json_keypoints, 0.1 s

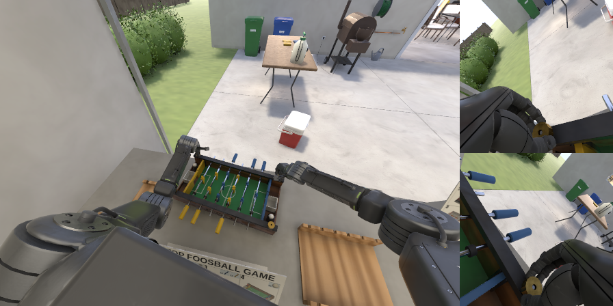R 604 -44 100, 0 0 -100, 93 38 0, 18, tips 12 23 104, 20 52 105, 5 54 105, -8 36 47, -18 36 43. L 589 405 101, 0 1 -100, -89 -46 0, 15, tips 19 -25 104, 20 -54 106, 4 -51 105, -8 -36 47, -18 -35 43. Base. Camera 127 32 747, 62 24 -75, 36 -93 0
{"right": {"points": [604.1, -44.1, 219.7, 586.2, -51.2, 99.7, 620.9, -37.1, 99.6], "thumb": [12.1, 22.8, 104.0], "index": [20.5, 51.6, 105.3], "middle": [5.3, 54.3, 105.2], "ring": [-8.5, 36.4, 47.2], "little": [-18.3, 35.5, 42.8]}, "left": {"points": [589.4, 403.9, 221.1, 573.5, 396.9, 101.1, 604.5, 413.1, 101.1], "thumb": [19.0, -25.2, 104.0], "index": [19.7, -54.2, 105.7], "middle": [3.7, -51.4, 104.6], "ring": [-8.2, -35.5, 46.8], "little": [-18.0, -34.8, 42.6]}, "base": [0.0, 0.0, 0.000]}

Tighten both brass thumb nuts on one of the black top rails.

{"right": {"points": [604.3, -45.0, 219.5, 593.0, -49.3, 99.5, 614.2, -40.7, 99.4], "thumb": [13.1, 37.3, 100.0], "index": [18.9, 44.1, 102.7], "middle": [5.0, 46.1, 102.1], "ring": [-8.7, 35.7, 46.8], "little": [-17.9, 35.1, 42.8]}, "left": {"points": [589.5, 402.5, 221.8, 580.8, 399.3, 101.7, 600.0, 406.3, 101.9], "thumb": [12.6, -51.8, 92.2], "index": [17.3, -37.0, 99.5], "middle": [4.3, -40.6, 99.7], "ring": [-8.3, -35.7, 46.5], "little": [-17.7, -34.8, 42.6]}, "base": [0.1, -0.1, 0.000]}
